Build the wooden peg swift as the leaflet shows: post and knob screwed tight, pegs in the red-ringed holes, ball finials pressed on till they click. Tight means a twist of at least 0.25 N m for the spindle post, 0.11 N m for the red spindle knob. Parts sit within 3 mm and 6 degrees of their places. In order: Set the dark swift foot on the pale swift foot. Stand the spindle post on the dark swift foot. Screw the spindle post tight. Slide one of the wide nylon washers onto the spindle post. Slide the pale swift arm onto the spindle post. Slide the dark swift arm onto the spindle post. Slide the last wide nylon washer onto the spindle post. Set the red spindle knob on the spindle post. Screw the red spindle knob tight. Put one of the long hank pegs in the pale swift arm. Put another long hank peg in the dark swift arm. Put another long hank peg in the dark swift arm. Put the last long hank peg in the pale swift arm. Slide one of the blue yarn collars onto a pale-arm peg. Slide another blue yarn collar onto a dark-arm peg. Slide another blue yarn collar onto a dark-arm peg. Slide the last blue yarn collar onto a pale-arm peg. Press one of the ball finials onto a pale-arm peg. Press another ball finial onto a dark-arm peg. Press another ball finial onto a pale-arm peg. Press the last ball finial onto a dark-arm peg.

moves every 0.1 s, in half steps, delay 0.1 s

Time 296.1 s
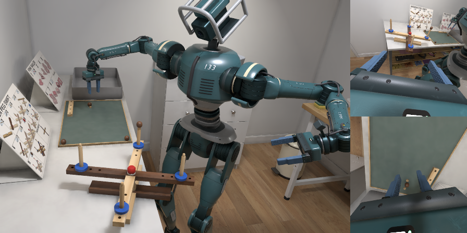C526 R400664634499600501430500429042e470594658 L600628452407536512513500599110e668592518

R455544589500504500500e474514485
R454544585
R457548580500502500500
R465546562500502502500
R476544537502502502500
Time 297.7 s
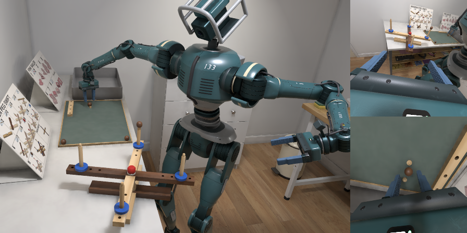C526 R386690662499600501427500431042e448598643 L600628452408536512513500599110e668592518

R498524500
R498524498
R498524498
R498522498
R500514498
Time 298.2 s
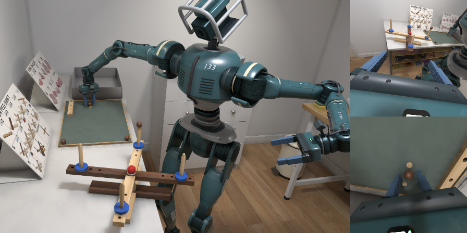C526 R386697662499600501427500431042e439599632 L600628452407536512513500599110e668592518

R500504500
hold
hold
R500500500500500500460
R500500500500500500460
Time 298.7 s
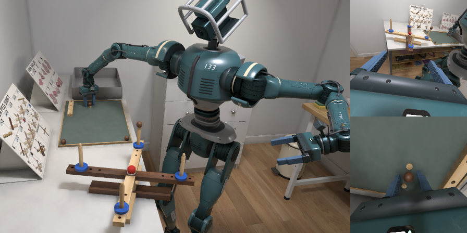C526 R386698662499600501427500431042e438599631 L600628452408536512513500599110e668592518

R500500500500500500460
R500500500500500500467
hold
hold
R500492498
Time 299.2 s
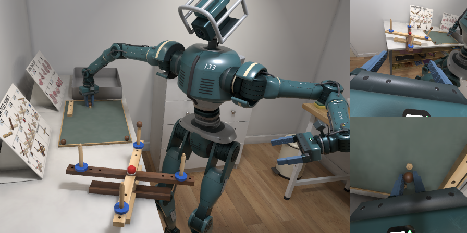C526 R386698662499600501427500431024e438599631 L600628452408536512513500599110e668592518

R505476494
R507462491
R517460476498502500500
R527460461
R532460449
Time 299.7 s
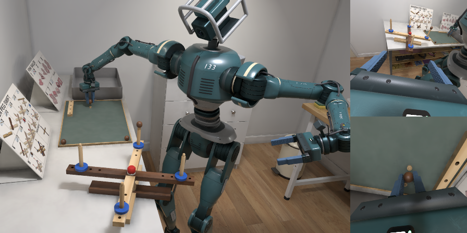C526 R388691658499600500426499432024e447594642 L600628452408536512513500599110e668592518

R542458434e541446529
R550456419500498500500e536442522
R554456414e536454520
R554458412e536464518
R554460412e529472513
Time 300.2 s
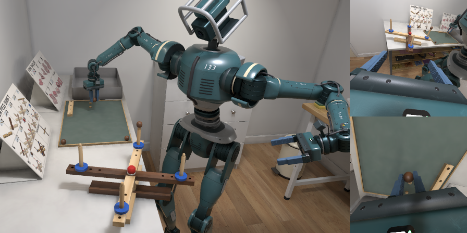C526 R402678635498600501427499431024e461579652 L600628452408536512513500599110e668592518

R555458410
R557456410
R559456410
R556456412
R554458412e502498500
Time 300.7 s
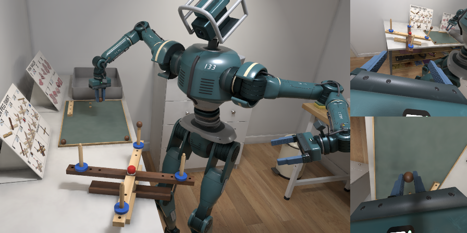C526 R417665611498600501427499431024e466573654 L600628452408536512513500599110e668592518

R554460414e494508497
R554462412e485512494
R556464412
R558464412
R558464412
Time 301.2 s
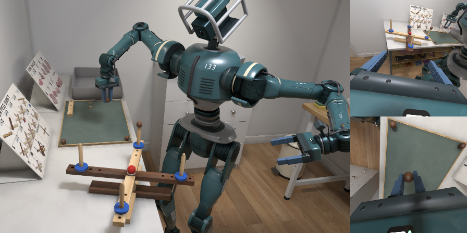C526 R431656589498600501427499431024e463575653 L600628452408536512513500599110e668592518

R556462412
R554462414
R552464413
R554466412
R556466412
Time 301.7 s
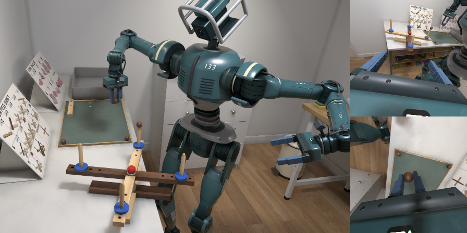C526 R448644563498600501427499431024e443588637 L600628452408536512513500599110e668592518

R557468410
R557472408e429556361
R559480408
R563486411
R569496411e481508353
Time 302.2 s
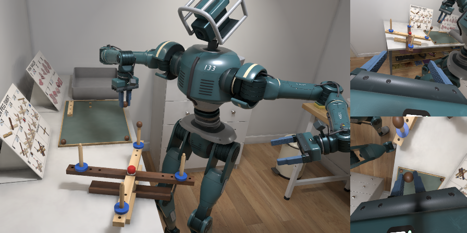C526 R463638538498600501427499432024e426602600 L600628452408536512513500599110e668593518

R571502411e491478364
R572502418e502470375
R573500424e518486375
R575500424e528484380
R576504420e537474386
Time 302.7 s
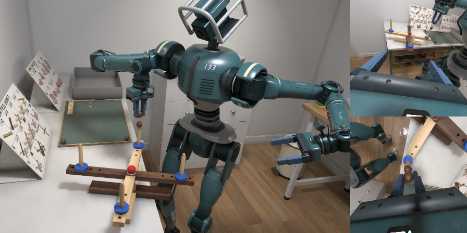C526 R483638516498600501427499432024e428597564 L600628452408536512513500599110e668592518

R578506420e542482396
R579508423e552494401
R577510424
R577510424
R580508421
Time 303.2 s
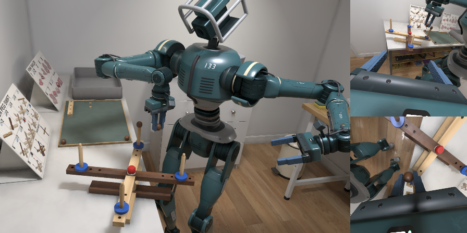C526 R502640497498600501427499432024e439594541 L600628452408536512513500599110e668591518

R580510421
R575510422
R569510429
R548518449
R526524471
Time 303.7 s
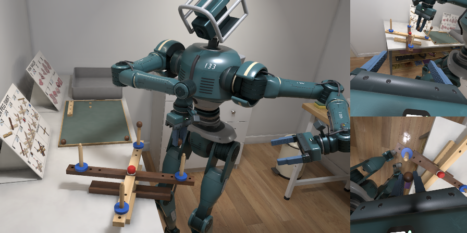C526 R523643476498600501427499432024e463595520 L600628452408536512513500599110e668591518

R508518487
hold
hold
hold
R509498491
R516498482
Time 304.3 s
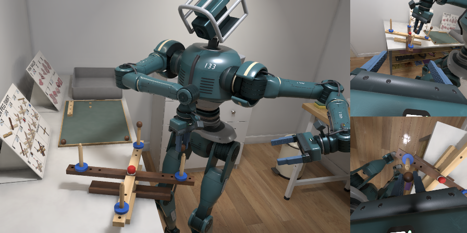C526 R524645474498600500427499431024e464596519 L600628452408536512513500599110e668591518

R512504485
R502510496
R500508500500500498500
hold
R500500500
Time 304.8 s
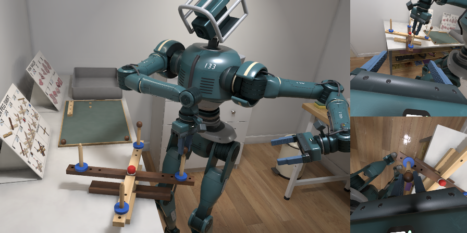C526 R526646472499600501427500432024e467596518 L600628452408536512513500599110e668591518

hold
hold
R500502500500500502500
R500506500
R500510500
R500514500
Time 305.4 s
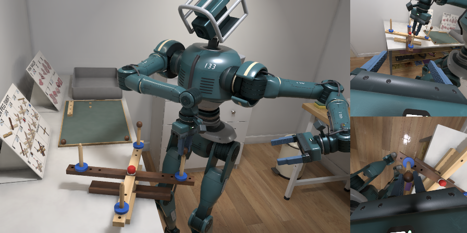C526 R526647472498600501427499432024e467596518 L600628452407536512513500599110e668591518

R500514500
R500512500
R500508500
hold
hold
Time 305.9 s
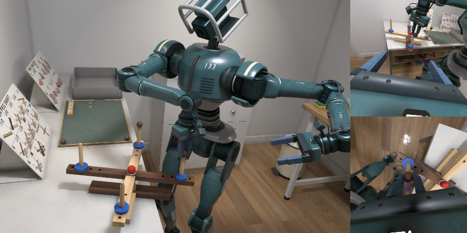C526 R526650472498600501427499432024e467598518 L600628452408536512513500599110e668591518

hold
R500510500
R500520500
R500522500
R500520500
R500518500
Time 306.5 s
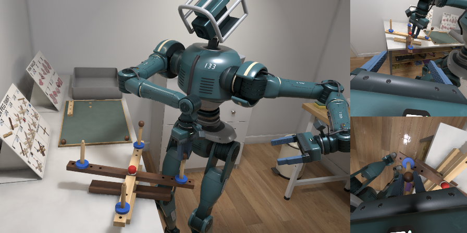C526 R526653472499600501427499432024e467600518 L600628452408536512513500599110e668591518

R500516500
hold
hold
hold
R496494500
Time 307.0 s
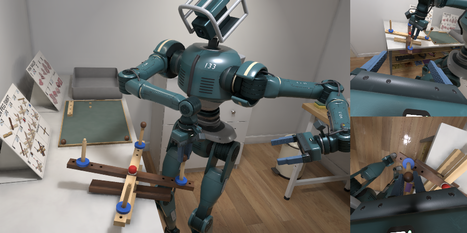C526 R527655472499600500427499431024e467600518 L600628452407536512513500599110e668591518

R496478500
R498468500
R500462498
R502476498
R502492500
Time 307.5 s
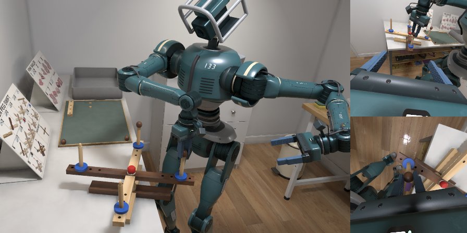C526 R526648472498600501427499432024e467597518 L600628452407536512513500599110e668591518

R500498500
hold
hold
hold
hold
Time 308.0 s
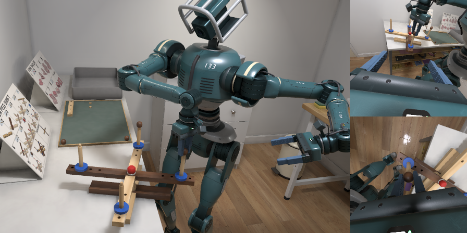C526 R526648472498600501427499432024e467597518 L600628452408536512513500599110e668591518

hold
hold
hold
hold
hold
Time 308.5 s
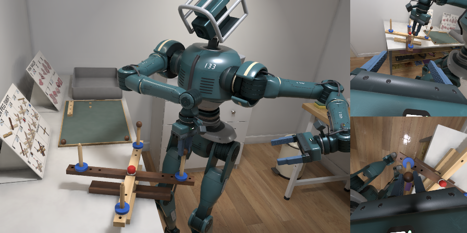C526 R526648472498600501427499432024e467597518 L600628452408536512513500599110e668591518

hold
hold
hold
R500510502
R500516504
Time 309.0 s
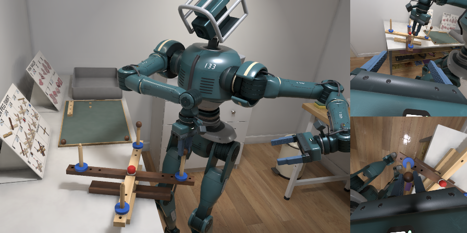C526 R526648472498600501427499432024e467597518 L600628452408536512513500599110e668591518

R502512504
R502504502
hold
hold
R500500500502500500516
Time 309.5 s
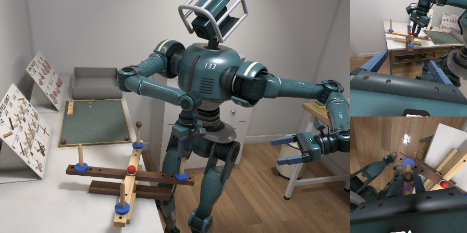C526 R526650472498600501427499432024e467598518 L600628452408536512513500599110e668591518

hold
R500500500500500500500
hold
R500486500
R500460500
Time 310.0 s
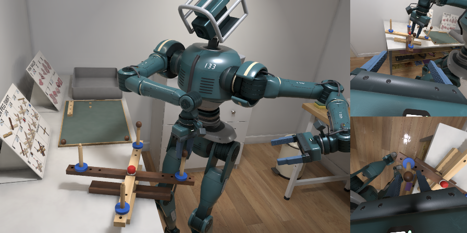C526 R526649472498600501427500432040e467597518 L600628452408536512513500599110e668591518

R500444500
R500446500
R500462500
R498482500
hold
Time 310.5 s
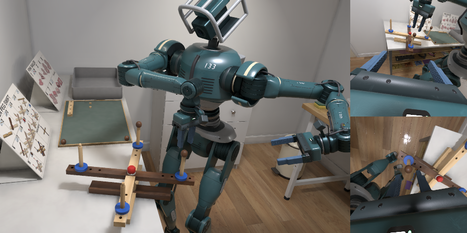C526 R526638472498600501427500432040e467592518 L600628452407536512513500599110e668591518

hold
hold
B502502500
B505508500
B510515500
B516522500
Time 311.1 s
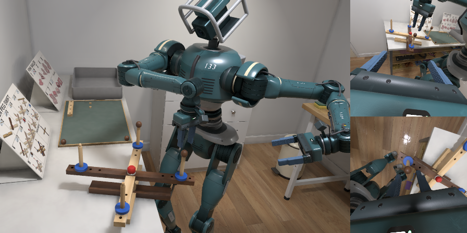C526 R527638469498600501427499432040e468591514 L601628449408536512513500599110e669591514

B520528500
R500502498 B521531500
B521531500
B520529500
B517525500
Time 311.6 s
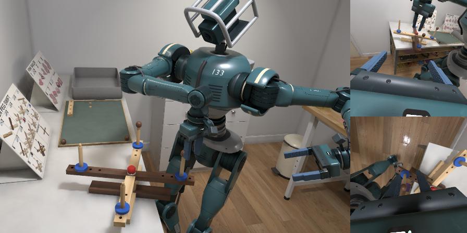C526 R533638450498600501427500432040e474591495 L607628429407536512513500599110e674591495

B513519500
B508511500
hold
hold
hold
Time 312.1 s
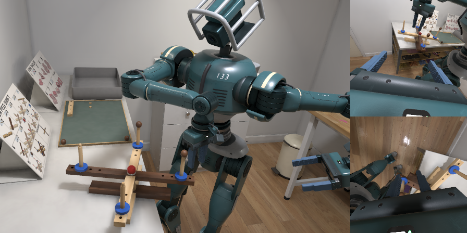C526 R534638443498600501427500432040e476591488 L608628423408536513513500599110e676591488

hold
hold
hold
hold
R475500505500500500505
